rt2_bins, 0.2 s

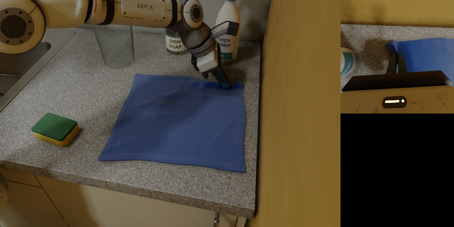R 625 578 934, 48 8 -87, 14 -99 -1, 4. Camera 648 -57 1429, -20 69 -70, 97 24 -5

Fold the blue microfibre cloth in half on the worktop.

0 130 112 150 132 133 128 241
